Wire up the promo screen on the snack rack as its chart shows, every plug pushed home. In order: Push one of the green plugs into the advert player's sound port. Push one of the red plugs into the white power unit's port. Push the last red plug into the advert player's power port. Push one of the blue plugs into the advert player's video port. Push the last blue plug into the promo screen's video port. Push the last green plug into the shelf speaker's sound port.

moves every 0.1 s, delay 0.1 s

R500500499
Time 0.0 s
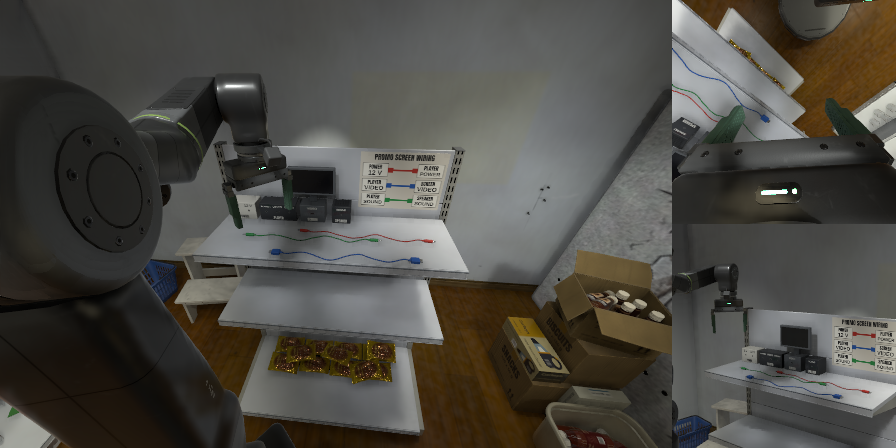C532 R460569369500600500426500433110e460513276

B505497500
B516490500
B528482500
B536477500
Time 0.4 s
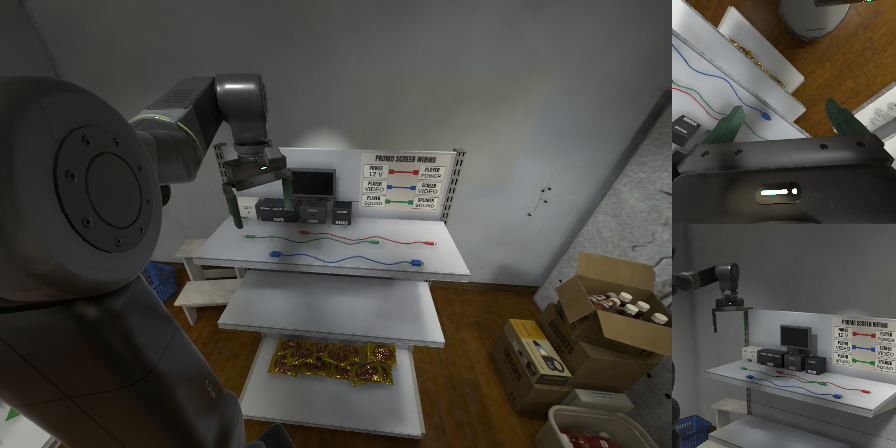C532 R460568369500600500426500433110e460512276

B535477500
B526483500
B512492500
hold
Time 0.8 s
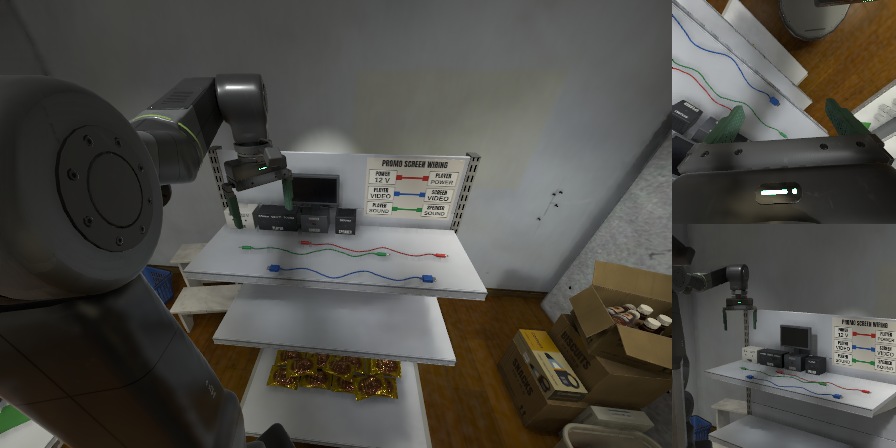C532 R460569368500600499426499433110e460513274

hold
hold
hold
R499500501
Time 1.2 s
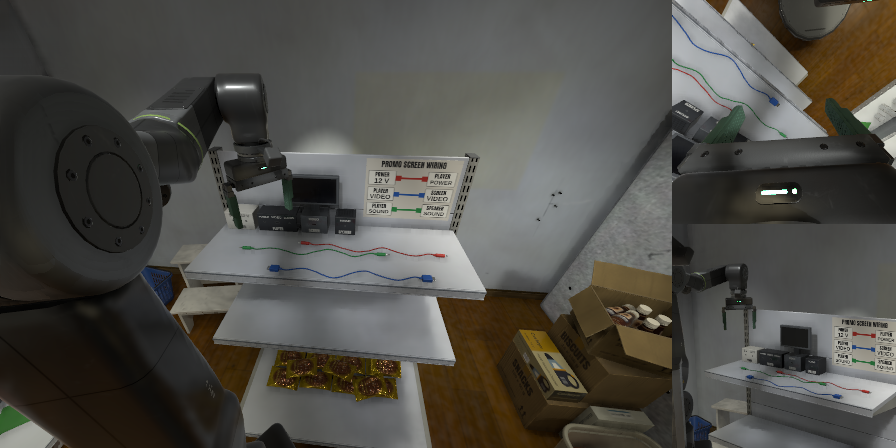C532 R460569369500600500426500433110e460513276

hold
hold
R498502504501501501460
R495506510502503501460
R490513519503505502460
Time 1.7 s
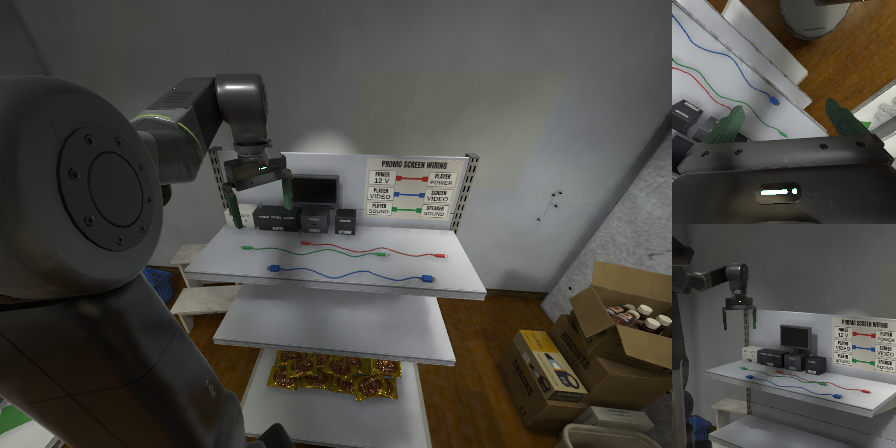C532 R460569370499600500425500433110e460513277

R486518528504507503500
R483522536505508504460
R482524541507509505460
R481526543508510505479
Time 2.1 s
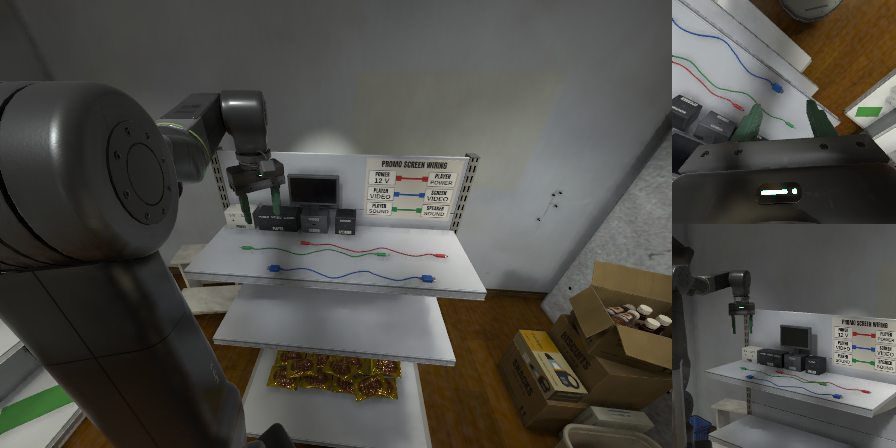C532 R455577381495600506419500441050e458514285

R480526543508511505500
R479525543508511504500
R479523541508510504500
R481521537508509503500
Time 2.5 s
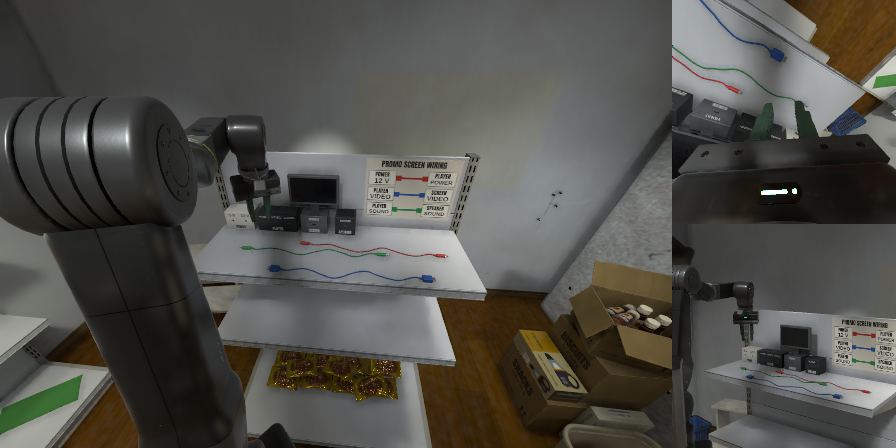C532 R446588400491598518411500455029e455516298

R484519532507508503500
R488513522505505502500
R493507513504503501500
R497502505
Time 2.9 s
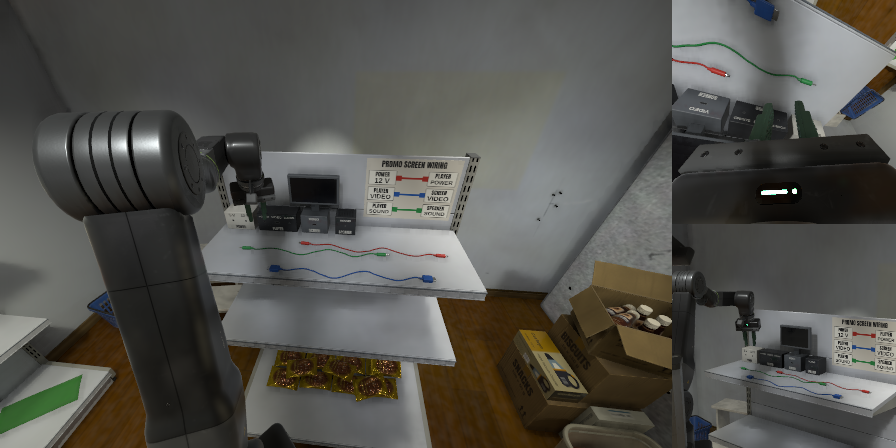C532 R439597414489596527406500465029e451520308

hold
hold
hold
hold
R500499497
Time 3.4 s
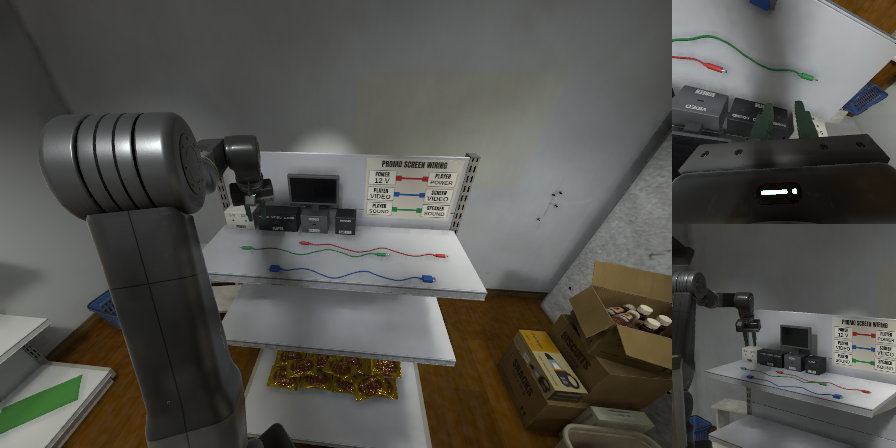C532 R438598416489595529406500466029e451520309

R500498497
hold
hold
hold
R499501499500498500500
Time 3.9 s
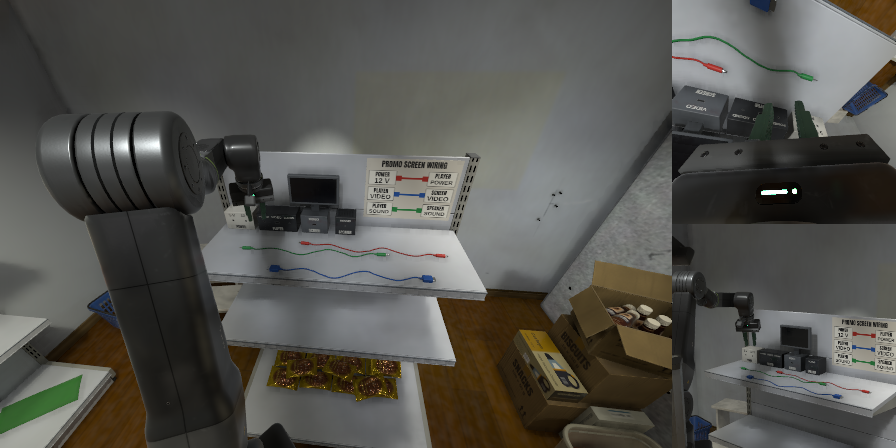C532 R438597416489595529406500466029e451520308

R498502499500495500500
R496504500500490500500
R494506500499486500500
R492509501499484500500
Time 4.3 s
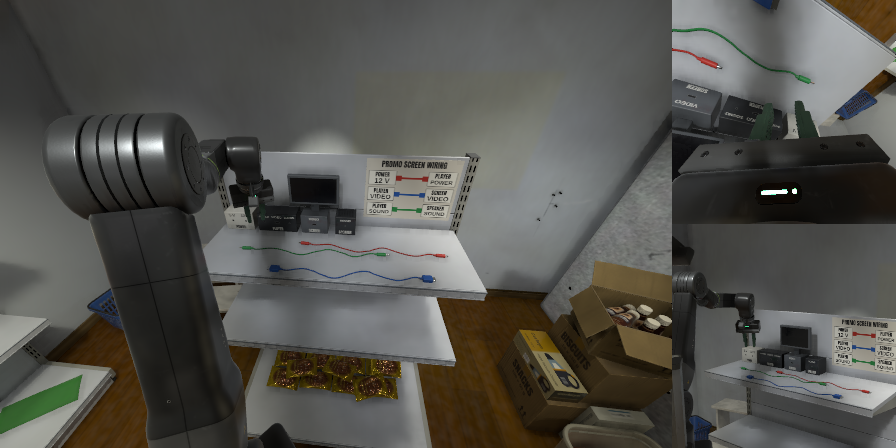C532 R437599416486595528410500456029e451520309

R491510501500483500500
R491511501500482499500
R492510501499482499500
R491511501499482500500
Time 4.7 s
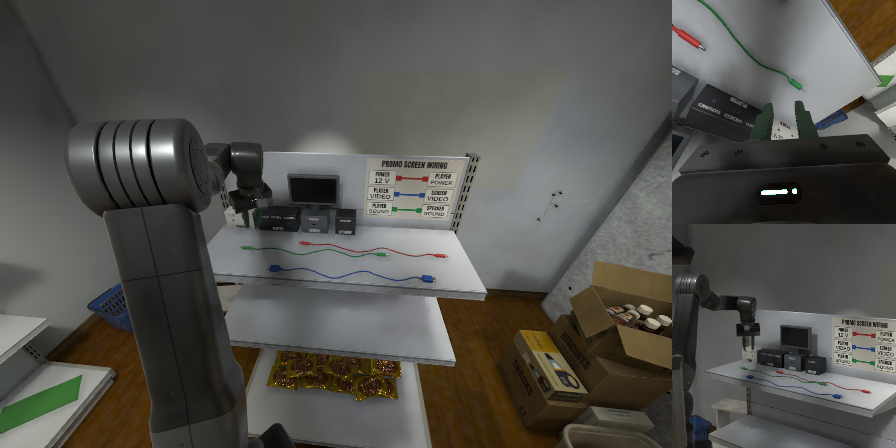C532 R433604417481596522425500434029e450522314

R492511501500482500500
R492512501500482499500
R491511501500483499500
R491511501500483500500
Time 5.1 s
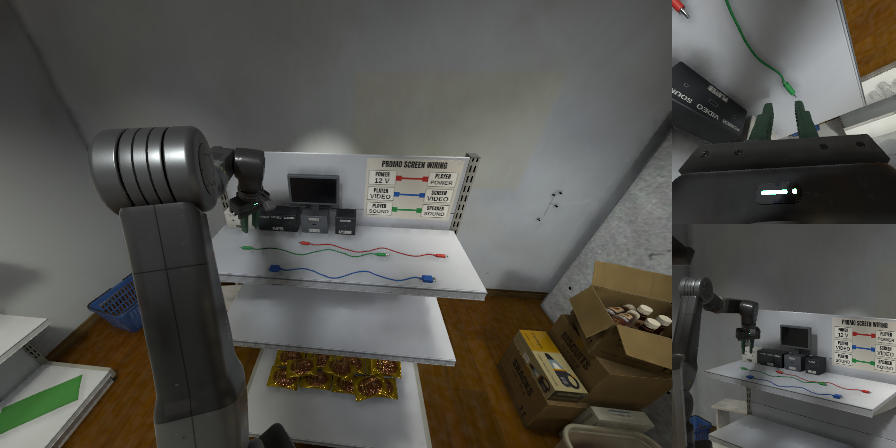C532 R430609418476596515446500416029e449525319

R492511500499482500500
R492510501499482499500
R492510501500483499500
R492508501501483499500
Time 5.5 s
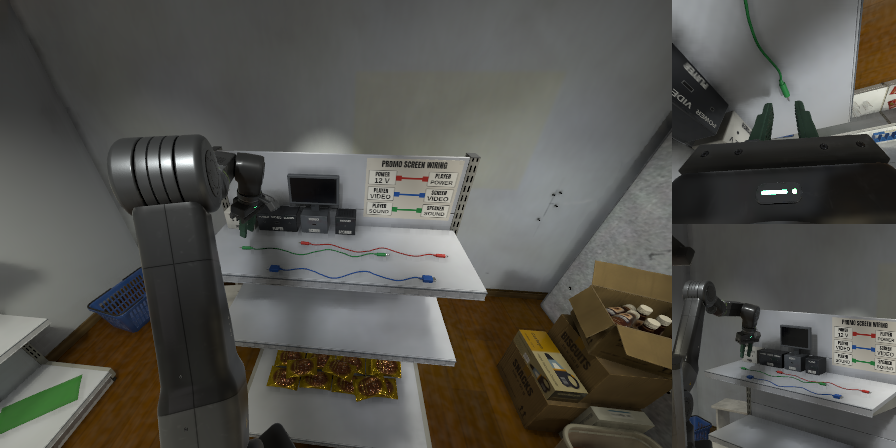C532 R426614419474596507470499405029e447529325

R493507501500485499500
R494505500500489500500
R496503499500493500500
hold
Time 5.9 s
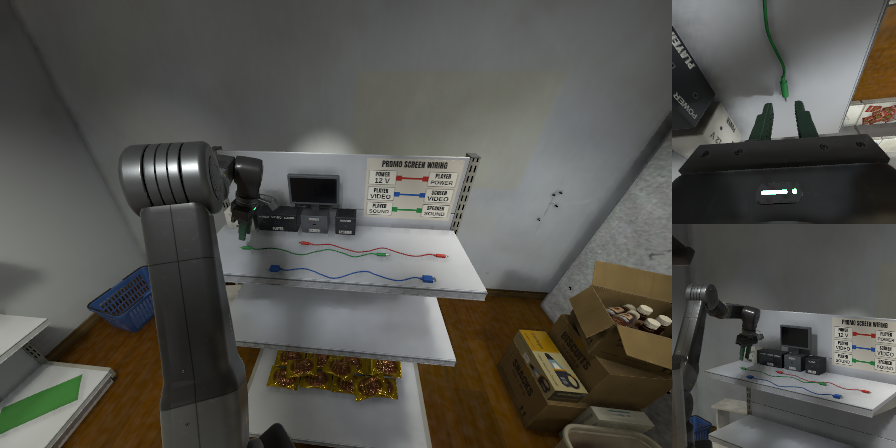C532 R423617420474596502490500401029e445532329

R500499498500499500500
R500499499
hold
hold
